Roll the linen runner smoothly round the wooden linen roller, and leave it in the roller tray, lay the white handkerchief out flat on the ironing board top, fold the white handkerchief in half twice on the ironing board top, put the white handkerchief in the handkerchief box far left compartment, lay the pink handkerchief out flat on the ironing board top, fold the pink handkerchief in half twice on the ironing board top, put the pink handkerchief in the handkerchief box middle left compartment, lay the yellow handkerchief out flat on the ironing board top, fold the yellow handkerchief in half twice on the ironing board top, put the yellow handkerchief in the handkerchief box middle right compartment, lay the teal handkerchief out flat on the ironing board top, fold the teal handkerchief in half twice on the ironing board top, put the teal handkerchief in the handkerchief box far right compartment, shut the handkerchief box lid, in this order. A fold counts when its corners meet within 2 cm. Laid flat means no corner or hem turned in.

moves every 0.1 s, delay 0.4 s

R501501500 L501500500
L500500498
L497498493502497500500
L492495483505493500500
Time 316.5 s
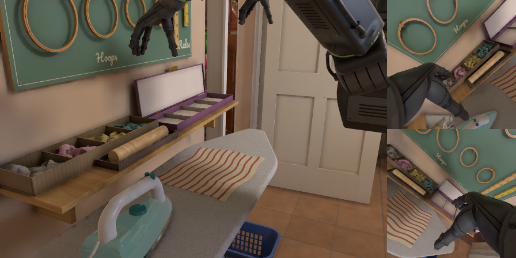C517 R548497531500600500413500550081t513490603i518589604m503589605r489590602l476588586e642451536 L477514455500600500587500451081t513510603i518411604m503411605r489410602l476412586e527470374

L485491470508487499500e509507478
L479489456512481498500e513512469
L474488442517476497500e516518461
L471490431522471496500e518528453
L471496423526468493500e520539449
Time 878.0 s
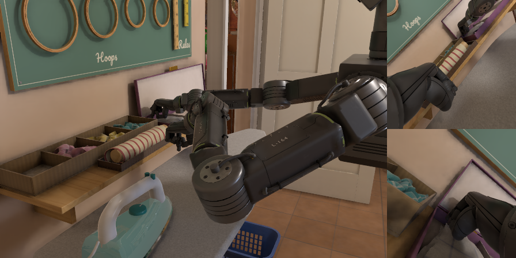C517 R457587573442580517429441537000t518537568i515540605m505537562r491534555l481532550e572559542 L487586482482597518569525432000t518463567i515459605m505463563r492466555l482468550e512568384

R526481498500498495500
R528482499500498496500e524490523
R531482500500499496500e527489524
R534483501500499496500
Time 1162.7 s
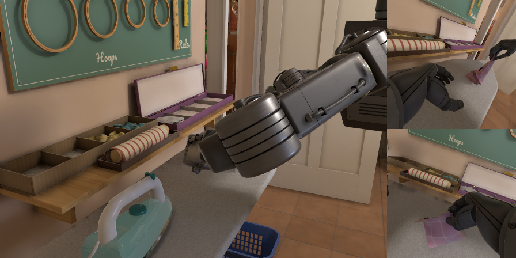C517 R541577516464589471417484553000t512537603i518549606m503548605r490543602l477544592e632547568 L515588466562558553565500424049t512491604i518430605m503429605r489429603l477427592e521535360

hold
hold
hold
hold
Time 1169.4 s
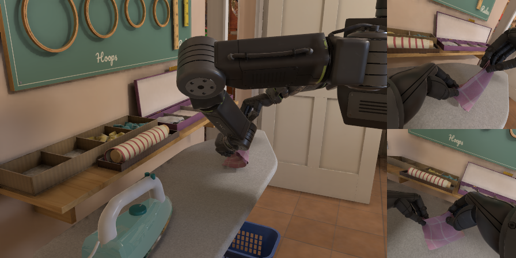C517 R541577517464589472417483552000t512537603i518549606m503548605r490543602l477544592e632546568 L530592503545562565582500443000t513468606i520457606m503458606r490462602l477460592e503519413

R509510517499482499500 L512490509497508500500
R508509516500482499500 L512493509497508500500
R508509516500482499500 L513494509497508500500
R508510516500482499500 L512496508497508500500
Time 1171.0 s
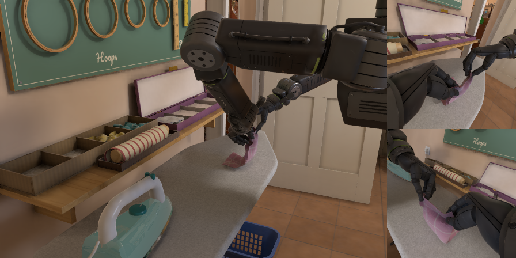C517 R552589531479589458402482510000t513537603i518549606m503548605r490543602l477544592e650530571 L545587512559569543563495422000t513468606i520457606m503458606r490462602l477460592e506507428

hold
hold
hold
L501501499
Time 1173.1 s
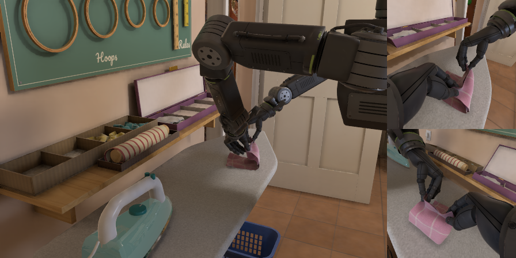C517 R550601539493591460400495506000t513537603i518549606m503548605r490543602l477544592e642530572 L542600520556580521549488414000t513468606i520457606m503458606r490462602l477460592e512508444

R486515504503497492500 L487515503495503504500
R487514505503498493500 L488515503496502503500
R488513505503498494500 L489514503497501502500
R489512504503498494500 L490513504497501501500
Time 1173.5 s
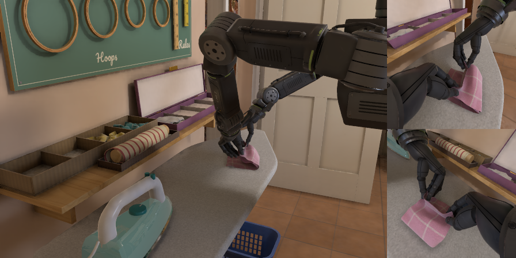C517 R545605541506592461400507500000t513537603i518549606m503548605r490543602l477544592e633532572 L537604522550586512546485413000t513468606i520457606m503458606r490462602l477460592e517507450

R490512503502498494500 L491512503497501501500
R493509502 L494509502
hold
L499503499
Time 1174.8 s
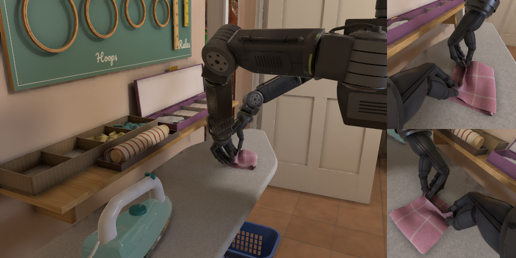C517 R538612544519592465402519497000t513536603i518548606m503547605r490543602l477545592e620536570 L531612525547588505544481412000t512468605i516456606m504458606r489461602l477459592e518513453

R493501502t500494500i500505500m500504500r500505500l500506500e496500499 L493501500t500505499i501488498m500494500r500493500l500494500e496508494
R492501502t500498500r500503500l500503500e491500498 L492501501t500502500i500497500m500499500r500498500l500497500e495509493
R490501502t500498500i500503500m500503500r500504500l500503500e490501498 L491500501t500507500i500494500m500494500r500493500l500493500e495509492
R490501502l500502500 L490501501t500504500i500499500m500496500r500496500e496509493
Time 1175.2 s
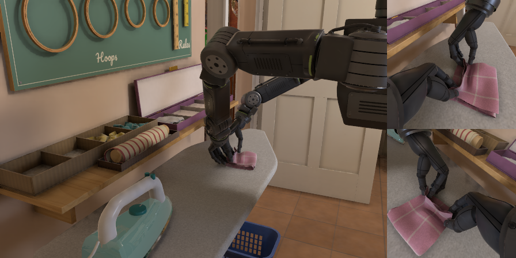C517 R537613545519592465402519497013t512527604i517552605m503553605r490552602l477553592e618537570 L529612525547588505544481412003t513469605i517454606m504452605r489453602l477452592e518515452

R492502502t500498500r500502500l500502500 L491501500t500506500i500496500m500494500r500494500l500494500e496508493
R494501502m500501500 L492500499l500496500e496507493
R497497503 L493495496e494501491
R500490503 L493489494e493494490
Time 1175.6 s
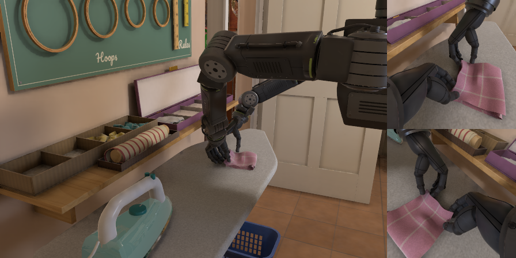C517 R534613545519592465402519497019t512524604i517555605m503555605r490556602l477557592e616537570 L526612525547588505544481412013t513473604i518447605m503448605r489448602l477446592e516517451

R502483504 L493483492e492487488
R503479504501500500500t500499500i500501500m500501500r500501500l500501500 L494478491e492482486
R505479504503499502500 L494477489501499503500e494476490
R507482503505498504500i500501500 L495480488501499505500
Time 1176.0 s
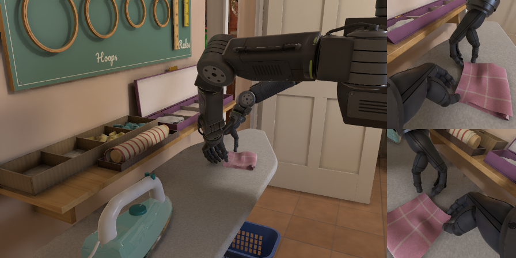C517 R532613547519592465402519497022t512522604i517556606m503557605r489557602l477559592e614537569 L524612525547588505544481412021t512478604i518444605m503443605r489443602l477441592e515519448

R507488502 L497486490
R505494501503499503500 Le497493493
Le492508486
Le488520479
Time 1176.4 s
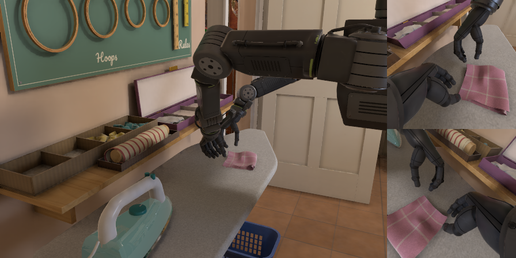C517 R533607548519592467402518497023t512521604i517557606m503557605r489558602l477559592e616535570 L521605523546589505545482413022t512478604i518444605m503443605r489443602l477441592e513514445

Re501500500 Le486528475
L500501499501500500500e486537470
Re500499500 Le488543469
Ri500501500 Le492548469
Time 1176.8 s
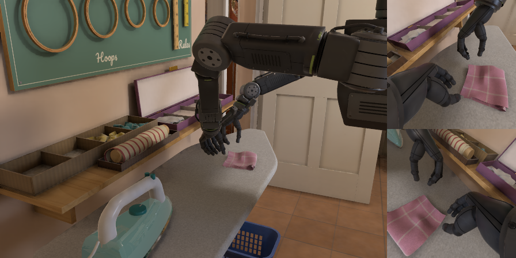C517 R534604549516594470401515496024t512521604i517557606m503558605r489558602l477560592e619533571 L521603521543590506546484413022t512478604i518444605m503443605r489443602l477441592e512509444

R505497499501499502500t501499500m500501500r500501500l500501500 L498496495501500502500e494536471
R511495499504499505500 L496492489502499505500
R520492498506498507500t500498500i500502500m500502500r500502500l500502500 L495487484502499507500
R526490497508498508500t500499500i500501500m500501500r500501500l500501500 L496485482503498508500
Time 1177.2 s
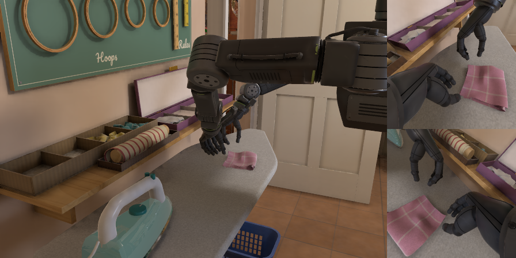C517 R534604549516594470401515496024t512521604i517557606m503558605r489558602l477560592e619533572 L521603521543590506545484412022t512478604i518444605m503443605r489443602l477441592e508518436

R531490495508498508500t500498500i500502500m500502500r500502500l500502500 L496485480502498508500
R534491493508498508500t500499500i500501500m500501500r500501500l500501500 L496485478502498508500
R538493491507498508500t500497500i500502500m500502500r500502500l500502500 L496487474502499508500
R541494489507497508500t500499500i500501500m500501500r500501500l499501500 L496487472503499508500
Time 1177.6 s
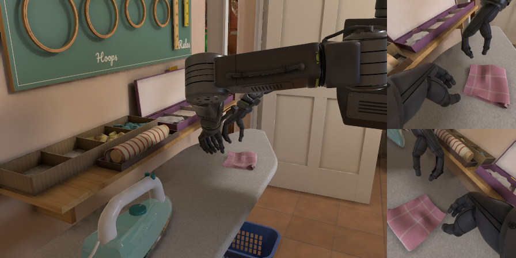C517 R537603549512596474401511495027t513520604i518559606m503559605r489560602l477561592e623531572 L520600518539592508547487413022t512478604i518444605m503443605r489443602l477441592e506526427

R546496488507497508500t500497500i500502500m500502500r500502500l499502500 L497488471503499508500
R550497486508497508500t500498500 L497489471502499508500
R542499488506498506500 L498492476501499506500
R527499491l500501500
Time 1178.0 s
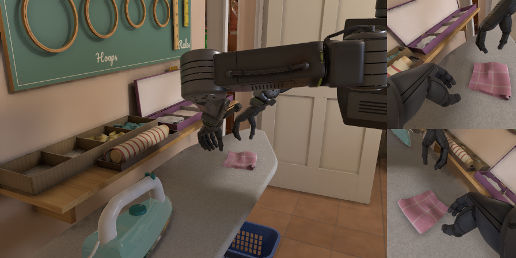C517 R547600548504598483400503494030t513518604i518561606m503561606r489561602l477563592e634528573 L518596512531595510549494413022t512478604i518444605m503443605r489443602l477441592e504524420

hold
hold
hold
hold
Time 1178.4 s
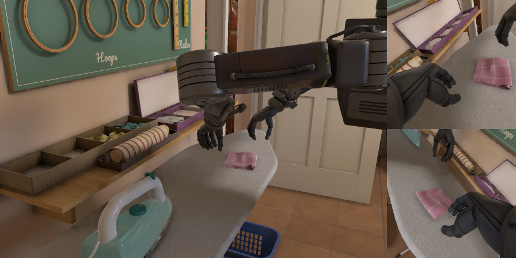C517 R561599544496599490400495491034t512516604i518562606m503562606r489563602l477564592e649526572 L517592504523596513551500414022t512478604i518444605m503443605r489443602l477441592e503523410

hold
hold
R494508496502494501500
R488515493503488503500
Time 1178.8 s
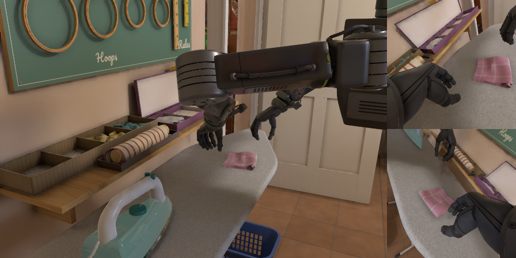C517 R562599544495599491401495491034t512516604i518562606m503562606r489563602l477565592e652525571 L516592503522597513551500414022t512478604i518444605m503443605r489443602l477441592e503523408

R484521490504483503500
R483522489504480504500
R485520490505480504500
R488518491505481504500
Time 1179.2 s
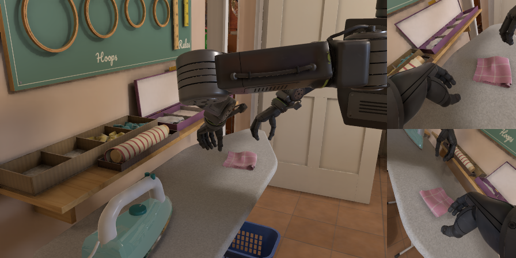C517 R562600543495600491401494489034t512516604i518562606m503562606r489563602l477565592e652525571 L516592503522597513551500414022t512478604i518444605m503443605r489443602l477441592e503523408

R491516493504486503500
R494515495
R496514497
R497513498500499500500
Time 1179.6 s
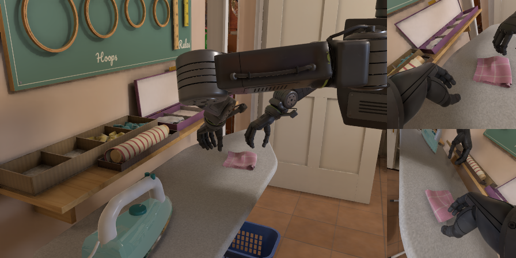C517 R557606540493600495405492468034t512516604i518562606m503562606r489563602l477565592e644529572 L516592503522597513551500414022t512478604i518444605m503443605r489443602l477441592e503523408

R498512499
R499511499
hold
hold
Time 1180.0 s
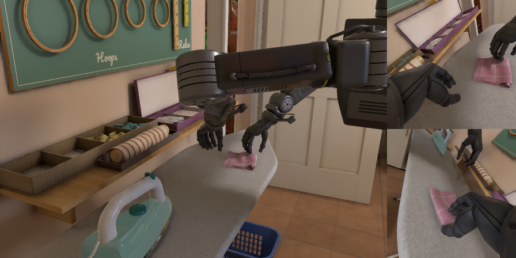C517 R554610539492600496409491459034t512516604i518562606m503562606r489563602l477565592e639531572 L516592503522597513551500414022t512478604i518444605m503443605r489443602l477441592e503523408

hold
hold
R501501500
R502504500
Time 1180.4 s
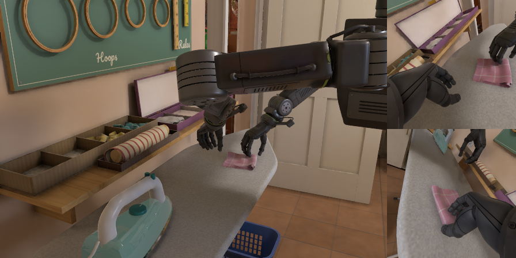C517 R554613539492600496409491459034t512516604i518562606m503562606r489563602l477565592e637532572 L516592503522597513551500414022t512478604i518444605m503443605r489443602l477441592e503523408

R503507501
R503508500
R502507500
R501505499
R501504499
hold
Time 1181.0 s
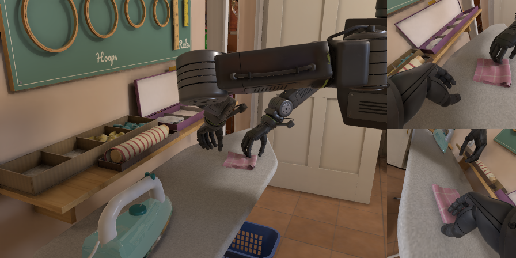C517 R554615539492600496409491459034t512516604i518562606m503562606r489563602l477565592e637533572 L516592503522597513551500414022t512478604i518444605m503443605r489443602l477441592e503523408

Rt500502501i500498500m500498500r500498500l500498500
R500503499t501505499i500496499m500498499r500493500l500493500
R499503499t501511498i500493499m500496499l500493500
R498502498t502518496i500490498m500495499r500494500l500494500
R497501498
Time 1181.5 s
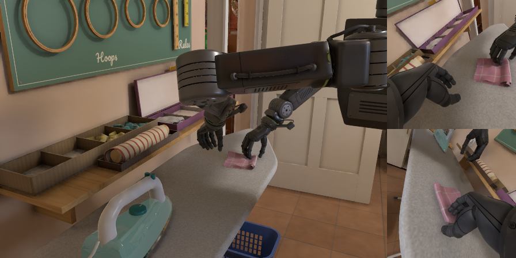C517 R554616539492600496409491459034t512516604i518562606m503562606r489563602l477565592e637533572 L516592503522597513551500414022t512478604i518444605m503443605r489443602l477441592e503523408

R497500498t501513497i500492498m500495499r500497500l500497500
R498500498t501510497i500493498m500495499r500496500l500496500
R497501498t501508497i500493498m500495499r500496500l500496500
R497502497t501507498i500494499m500496500r500496500l500496500
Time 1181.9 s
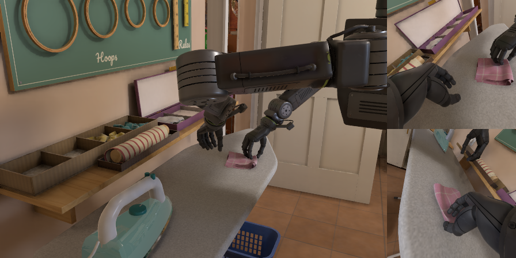C517 R554616539492600496409491459015t513528602i518554604m503557604r489556602l477557592e636533572 L516592503522597513551500414022t512478604i518444605m503443605r489443602l477441592e503523408

R497503497i499494499m500496500r500497500l500497500
R497502497t501507497i499494498r500497500l500497500
R497502498t501509496i499493498m501496499r500497500l500497500
R497501498m501496499l500497500
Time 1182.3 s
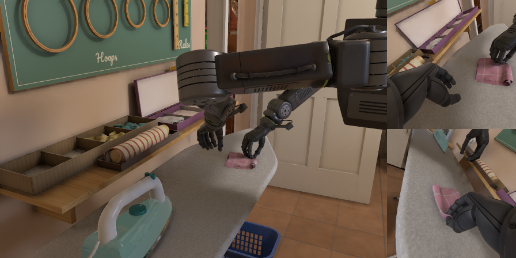C517 R553616539492600496409491459002t514536600i518549603m503552604r489551602l477553592e636534572 L516592503522597513551500414022t512478604i518444605m503443605r489443602l477441592e503523408

R497501498
R497502498t501510496i500493498r500498500
R498502498m500497499l500499500
Rt502511496i500492498m500496499
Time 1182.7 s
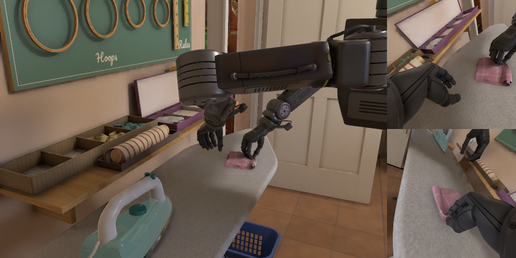C517 R552616538492600496409491459000t513536601i517547603m503549604r489548603l477549592e635534572 L516592503522597513551500414022t512478604i518444605m503443605r489443602l477441592e503523408

Rl500499500
Rt501512495i500492497r500499500l500499500
Rt501513495i500491497m500496499r500498500l500498500 L500501499
hold
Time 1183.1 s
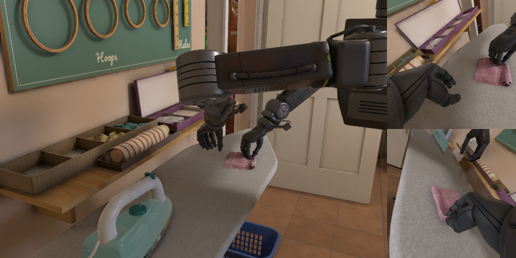C517 R551616538492600496409491459000t513535601i517547604m504549604r489545603l477547592e634535572 L516592503522597513551500414022t512478604i518444605m503443605r489443602l477441592e503523408

hold
Rt501514494m500495498l500499500
Ri499491496r500499500
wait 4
R501499499500500501500 L500499497
R501496499499500503500 L500498496
R500493499498500504500 L500498494
R500490499498499505500 L500498494
R499487499498499505500t501514494 L500497493
R499486498498500505500 L499497493
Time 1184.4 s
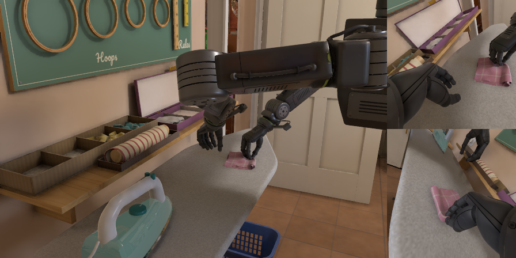C517 R551616538491600496409491459000t514535602i518546605m503548605r489543603l477545592e634535572 L516592503522597513551500414022t512478604i518444605m503443605r489443602l477441592e503523408

R498485498497501506500 L499497491501500501500e500494493
R497484497496502507500i499490496l500499500 L499497490501499502500e500496491
R494483495496502508500 L499497489
R492482494496502509500 L498497488500499502500
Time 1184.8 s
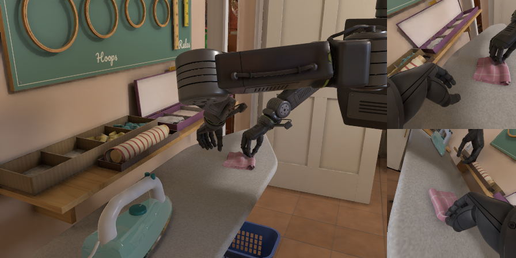C517 R550613538487599494410486459000t514536602i518547605m503547605r489543603l477545592e636534572 L516591501522597513551500414022t512478604i518444605m503443605r489443602l477441592e503522406

R489480494496502509500t501514494 L496497487500499502500
R487479493496503510500i498489496 L495497487500498503500
R485477492496503510500 L496498486
R484476492496503510500m500495498 L496498486500498502500
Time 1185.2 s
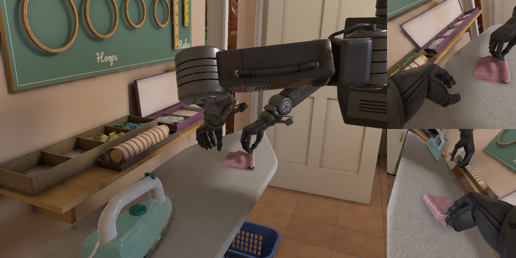C517 R549608537480598491411478461000t514536602i519547605m503547605r489543603l477544592e638532572 L515590498521597514551501414022t512478604i518444605m503443605r489443602l477441592e503521403

R484474492497503509500r500499500 L496498486500499502500
R485474493497503509500t502515494 L494497486500498503500
R486474495497503508500m501495498 L495497487500498503500
R487474496498504507500l500499500 L494496487500497503500
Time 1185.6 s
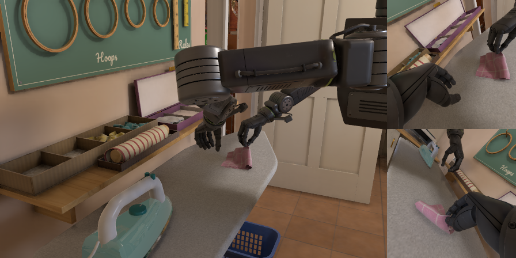C517 R545601535471595488412468464000t513536602i517547605m503547605r489543603l477544592e640534572 L514589495518597514553503415022t512478604i518444605m503443605r489443602l477441592e503521399

R487474496498505506500i500488495 L495496488500497503500
R488474497498505505500t502515493m501494497 L494495488500497503500
R488474498498505505500r500499500 L494495488500497503500
R488474499499505505500 L494494488500498503500
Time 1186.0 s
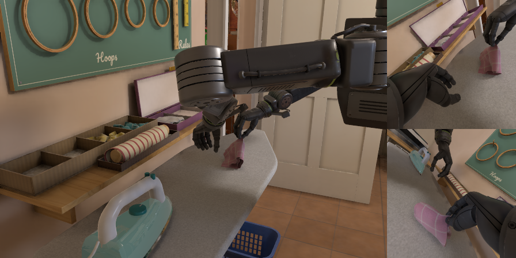C517 R540593533462591486414459468000t513536603i517548605m503547605r489542603l477544592e642536571 L512588491515598515554504416022t512478604i518444605m503443605r489443602l477441592e503520395

R487475499499505505500 L495494488500497503500
R487476500499506505500 L495493488500497503500
R486475502499506505500i498487495 L496493488500497504500
R486475504499506505500 L496493489500497504500
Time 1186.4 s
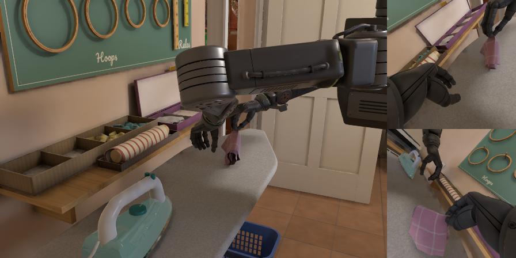C517 R535585532456589486415454473000t514536603i518548605m504547605r489542603l477543592e642539570 L510586487512598515557506418022t512478604i518444605m503443605r489443602l477441592e504520391

R485475506499506504500 L496494489500497504500
R484476507499506503500 L495493490500498504500e502494492
R483477510500506503500 L495493490500498504500
R483477513500506502500m500495498 L495492490499498504500
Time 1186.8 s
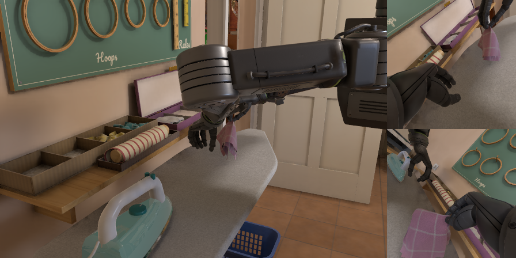C517 R531577532451586487416449479000t514536603i518548606m504547605r489541603l477543592e641541569 L508584484508598515559508419022t512478604i518444605m503443605r489443602l477441592e505519387

R482477517500506502500 L496492491499498504500
R481477520500507502500e486493503 L496492491499498504500
R481479524500507502500 L496492492499498505500
R481479527500507502500 L496491492500498505500
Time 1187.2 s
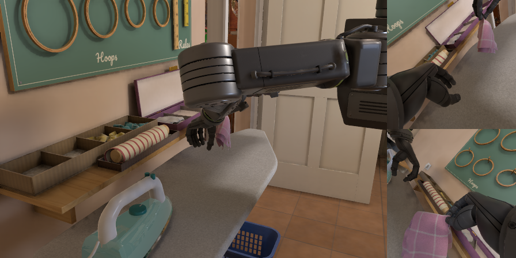C517 R526570535447584490417446484000t513536603i517548606m504546605r489541603l477543592e638542569 L506582481503599516560510421022t512478604i518444605m503443605r489443602l477441592e506518384

R480479531500507502500 L495491492500498505500
R478479533500507502500 L494491492500498504500
R477479534500507503500 L494491493499498504500
R476480535500507503500 L494491494499498504500
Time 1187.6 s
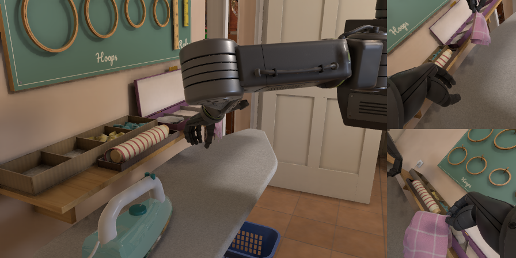C517 R520562541445583493417445490000t513536603i517548606m504546605r489541603l477543592e634541570 L505579478499599515562512422022t512478604i518444605m503443605r489443602l477441592e506517382

R477480537500507503500 L494491494499498505500
R479482538500506502500 L494491494500498504500
R485487529500505502500
L498496497500499502500
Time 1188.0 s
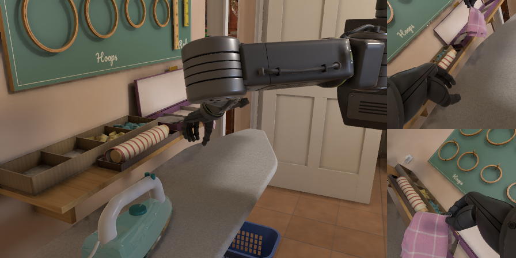C517 R513556550443582497418443496000t513536603i517548606m504546605r489541603l477543592e630538571 L503576476494599515563515424022t512478604i518444605m503443605r489443602l477441592e507516380

hold
hold
hold
R501500500
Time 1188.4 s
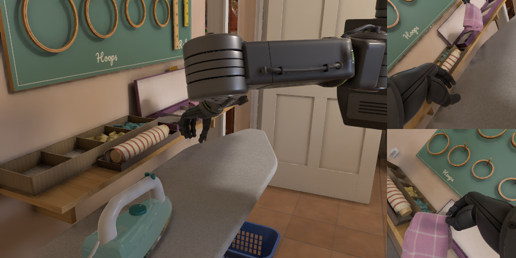C517 R506550562441581500419442501000t513536603i517548606m504546605r489541603l477543592e625536571 L500574474489598514564517425022t512478604i518444605m503443605r489443602l477441592e508515378

hold
hold
hold
hold
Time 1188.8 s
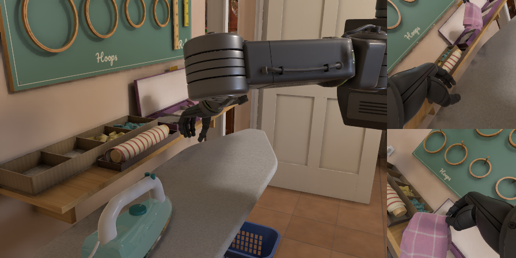C517 R505550564441581501419441503000t513536603i517548606m504546605r489541603l477543592e624536571 L500573474488598514564518425022t512478604i518444605m503443605r489443602l477441592e508514378

hold
hold
hold
hold
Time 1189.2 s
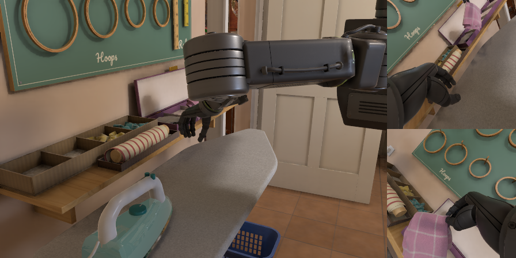C517 R505549564441581501419441503000t513536603i517548606m504546605r489541603l477543592e624536571 L500573474488598514564518425022t512478604i518444605m503443605r489443602l477441592e508514378

hold
hold
hold
hold
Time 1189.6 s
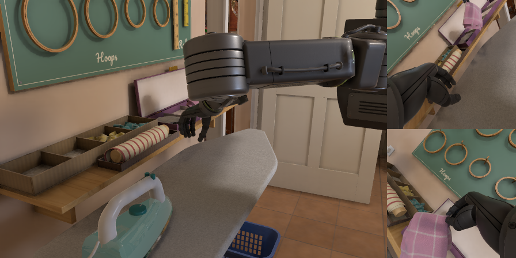C517 R505549564441581501419441503000t513536603i517548606m504546605r489541603l477543592e624536571 L500573474488598514564518425022t512478604i518444605m503443605r489443602l477441592e508514378

hold
hold
hold
hold
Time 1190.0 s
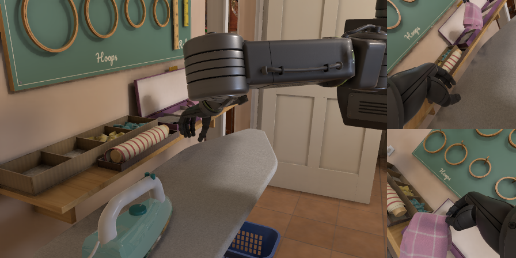C517 R505549564441581501419441503000t513536603i517548606m504546605r489541603l477543592e624536571 L500573474488598514564518425022t512478604i518444605m503443605r489443602l477441592e508514378

B501498500
B505489500
B511475500
B517461500
